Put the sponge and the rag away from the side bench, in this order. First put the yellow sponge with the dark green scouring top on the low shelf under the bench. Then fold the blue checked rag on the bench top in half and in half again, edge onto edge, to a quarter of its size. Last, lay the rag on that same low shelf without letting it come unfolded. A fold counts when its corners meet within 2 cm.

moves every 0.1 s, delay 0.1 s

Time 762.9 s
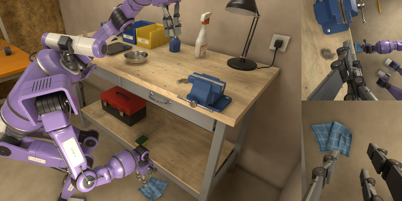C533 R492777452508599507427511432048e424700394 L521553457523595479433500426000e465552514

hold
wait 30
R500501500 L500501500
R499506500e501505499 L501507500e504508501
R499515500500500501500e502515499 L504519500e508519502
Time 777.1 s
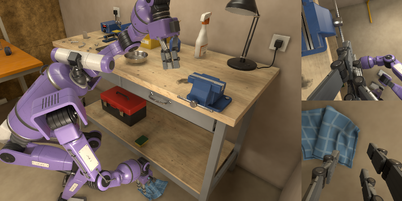C533 R490820465504600504428506431048e436719407 L518577430522593471433493426000e473576504

R498525513e512499525 L489499473497500499500e497503484
R499518509499500500500 L492500480498500499500e498503487
R499509505 L496500489
L499500497
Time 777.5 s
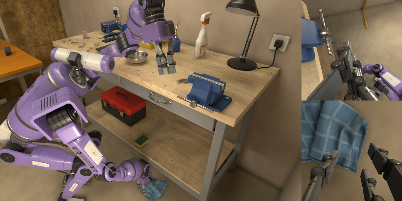C533 R489831471503600503429505430051e442719418 L513577419523592467433491427000e471577496

hold
hold
hold
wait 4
R500504500e500504500 L501503500e504511495
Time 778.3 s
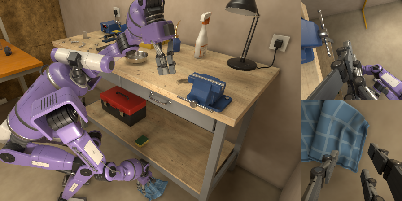C533 R489831471503600503429505430051e441719419 L514577419523591467433490427000e471577496

R499510500e498511500 L502510500e509526487
R499515500e497517499 L502516499e510532486
R500514500e498517499 L500514499e507523492
Re498510500 L498506500
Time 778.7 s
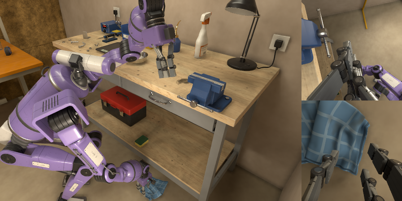C533 R489835471503600503429505430051e441723419 L514581419523591466433490427000e475586492

R502500501
hold
hold
L500501500
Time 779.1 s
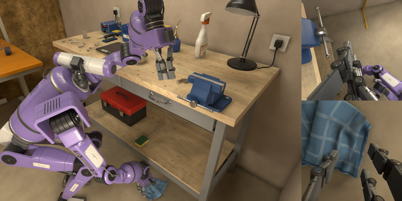C533 R489836471503600503429505430051e440725419 L514582419523591467433490427000e475588491

R500500500
hold
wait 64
R499502500
R499505500e504499501
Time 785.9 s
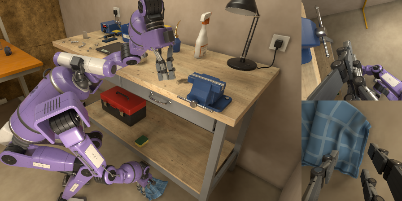C533 R489836471503600503429505430051e440725419 L514582419523591467433490427000e475588491

R499508499e506498503
R500509498e505498505
R499509499
R499506500
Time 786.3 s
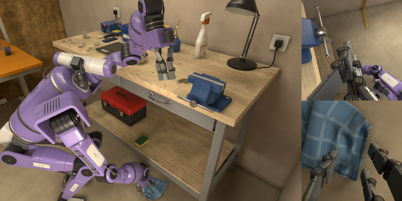C533 R489840470503600503429505430051e442725420 L514582419523591467433490427000e475588491

R500503500
hold
hold
hold
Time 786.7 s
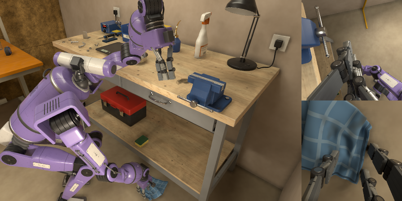C533 R489841470504600503429505430051e442725422 L514582419523591467433490427000e475588491

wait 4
R499502499
hold
R500502500
R500502500
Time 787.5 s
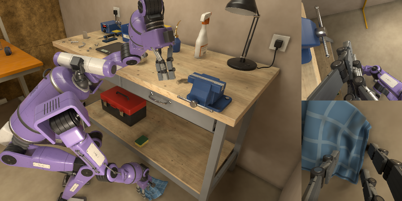C533 R489841470504600503429505430051e442725422 L514582419523591467433490427000e475588491

hold
R500502500
hold
R500501500500500500497
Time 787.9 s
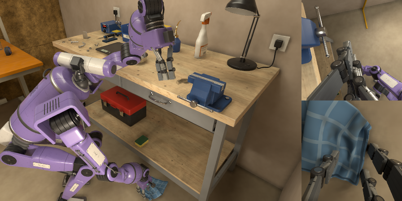C533 R489842470504600503429505430051e442725423 L514582419523591467433490427000e475588491

R500502500500500500508
hold
R499502500500500501490
hold
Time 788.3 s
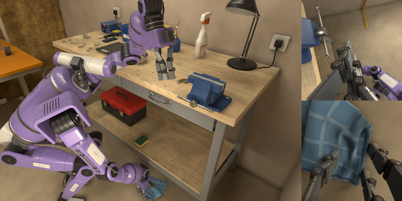C533 R489842470504600504429505430050e443725423 L514582419523591467433490427000e475588491

R499502499499500501490
R499503499499500500490
R499503500500499500490
R498503499500500501490
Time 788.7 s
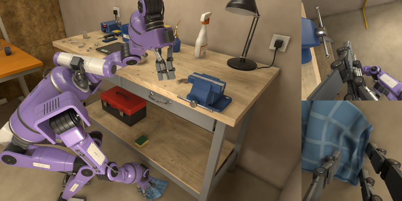C533 R489842471504600504429506430040e443725423 L513582419523591467433490427000e475588491

R498503498499500501490
R498503498499500501490
R498503498499500501490
R498503498499500501490
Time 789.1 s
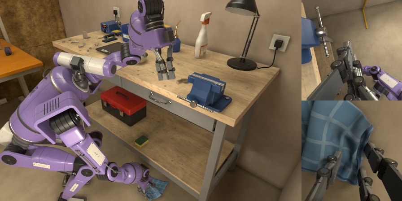C533 R489842470504600504429506430033e443725423 L513582419523591467433490427000e475588491

R499502499499500501490
R499502499500500501490
R498503499500500500490
hold
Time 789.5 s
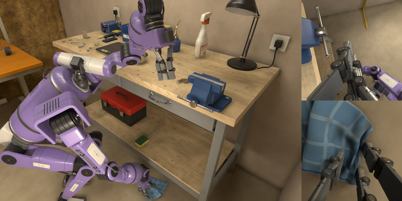C533 R489843470504600504429505430028e443725423 L514582419523591467433490427000e475588491

R500502501500500500490
R501502502500500500490
R500502501500500500493
R499501499500500500495
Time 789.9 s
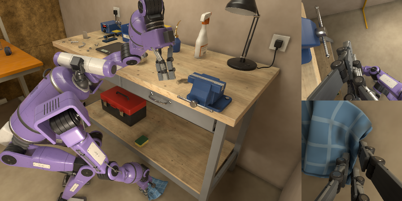C533 R489843470503600503429504430008e443724424 L514582419523591467433490427000e475588491

R500502499
R500503500500500500495
hold
R499503499
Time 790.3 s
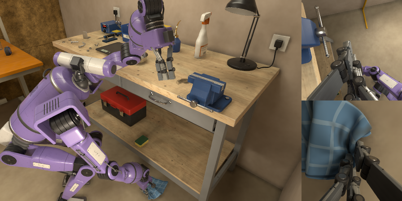C533 R489843471504600503429505430000e443724425 L513582419523591467433490427000e475588491

hold
hold
hold
R499503498
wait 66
R499498498
R498493497e501499486
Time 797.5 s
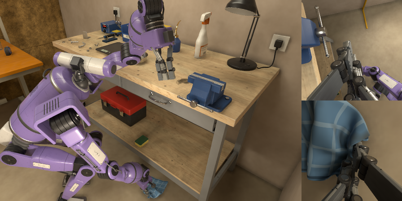C533 R489843471503600503429505430000e443724425 L513582419523591467433490427000e475588491

R498486497e504497478
R498480497e502497474
R497476496501500500500e498497471
R497473494
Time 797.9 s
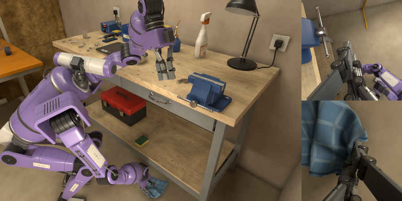C533 R488836469504600503429505430000e444724417 L514582419523591467433490427000e475588491

R497468491502499499500
R496465489502499498500
R496464487502499498500
R497464488502499499500
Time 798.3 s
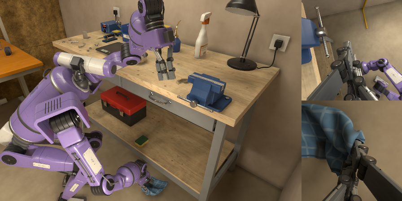C533 R486822465506600506430509429000e441722401 L514582419523591467433490427000e475588491

R496464488502499499500
R496465488502499498500
R497471490502500499500
R499479493502500499500
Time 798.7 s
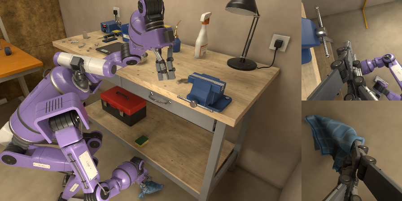C533 R484806460509599509431513429000e438717387 L514582419523591467433490427000e475588491

R499489496
hold
R501499500
hold
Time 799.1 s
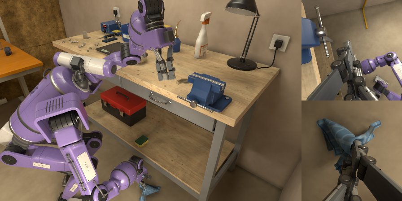C533 R484802458510599510431514429000e437715383 L514582419523591467433490427000e475588491

hold
hold
hold
hold
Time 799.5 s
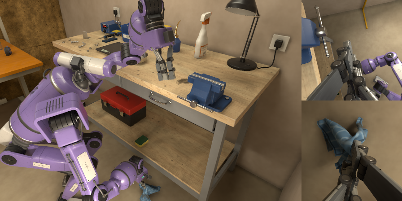C533 R484802458510599510431514429000e437715383 L514582419523591467433490427000e475588491

hold
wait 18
R500499500 L500498500
R500495500e496498502 L499494500e499495500
R501488500e490494505 L498488500500500499500e497489500
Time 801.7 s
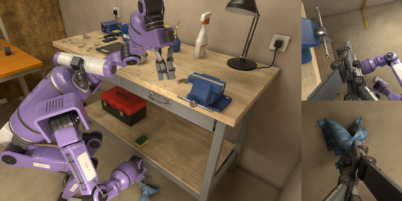C533 R484802458510599510431514429000e437715383 L514582419523591467433490427000e475588491

R501482500e487490507 L498482500e495483499
R500478500e487486506 L498477500e492478496
R501473501500500499500e488483505 L499473500e488474494
R501474500e490481505 L499474500e489474494
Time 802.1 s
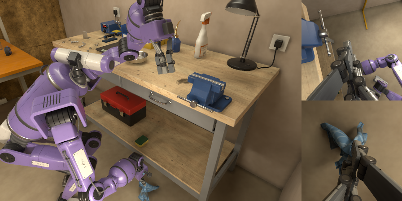C533 R485794458510599511431514429000e433711385 L513574419524591467433491427000e472580490

R500477500e492480505 L499477500e492477497
R500480500e493480505 L500480500e494479498
R500480500e494480505 L501480500e493479497
R500479500e494480505 L500479499e493479497
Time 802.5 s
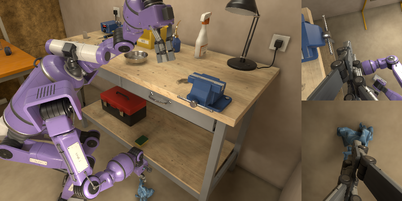C533 R485783458510599510431515429000e429702387 L512563419524591467433491427000e468569488

R500479500e494479505 L500478499500500499500e493478497
R500480500e495478505 L500479500e494479498
R500481500e495479505 L501481500e494480498
R500482500e495480505 L501482500e494480498
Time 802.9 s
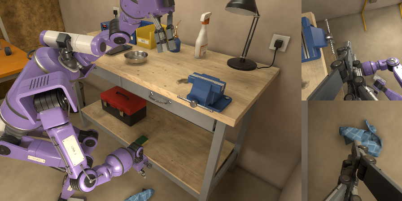C533 R485774458510599510431515429000e426693389 L512554419524591467432491427000e464559486

R500481500e495480505 L501481500e493479497
R499481500e495480505 L501481500e493480497
R499482500e495480505 L501482500e494480497
R500482500e495480505 L501483500500500500500e494481497
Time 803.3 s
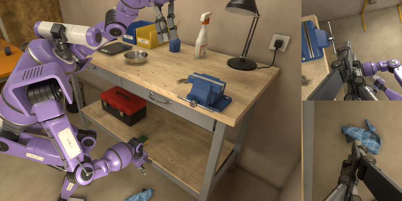C533 R485766458510599510431515429000e424684391 L513545419524591467432491427000e461550485

R499485500e495481506 L502486500e497484498
R498491500500500501500e495485507 L502491500e500490499
R498496500e496493505 L502496500500500500500e501497498
hold
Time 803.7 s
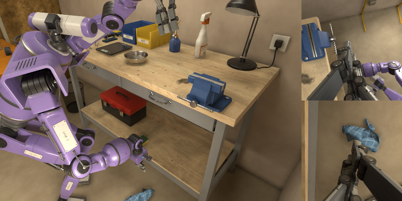C533 R484759458510599511431514429000e422676394 L513539419524591467432491427000e460543484

R500500500
L500499500500500500500
hold
R501499500
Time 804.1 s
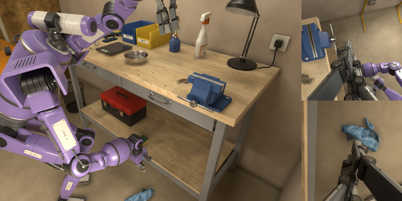C533 R484759458509599511431514429000e421675394 L514540419523591467432491427000e460543483

hold
hold
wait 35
R499503500 L500503500
R499508500e498510501 L501509500e503511499
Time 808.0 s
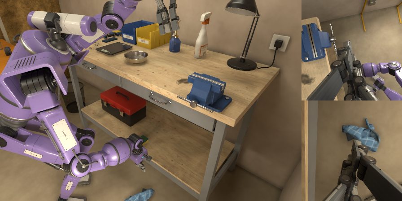C533 R484759458510599511431514429000e421675394 L514539419523591467432491427000e459543483

R499515500e497519501 L502516501500500501500e504517499
R499521500e498524501 L502522500e508523503
R500525500500500500500e499524502 L502525500e512527507
R499525500e499525502 L501525501e512526507
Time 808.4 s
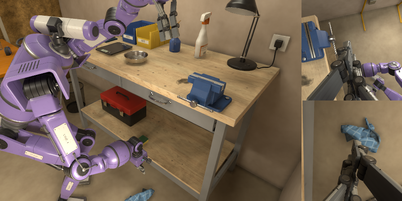C533 R484766458509599510431514429000e420682395 L514546419523591467432490427000e462550484

R500523500e499525501 L501523500e509524506
R500521500500500500500e500524500 L500521500e508521504
R500519500e500524499 L500519500e506519503
R500520499e500524499 L500520500e507520504
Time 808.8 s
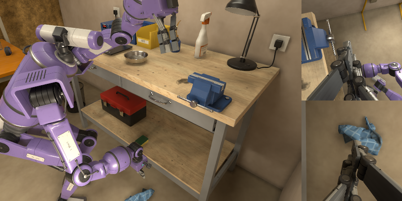C533 R483777458509599511431514429000e420693395 L515557419523591467433490427000e467562487

R500519499e500524499 L500519500e506519504
R500518500e500524499 L500518500e505518503
R501519500e500524499 L499518500e506519503
R500520500e500524500 L499519500e507520504
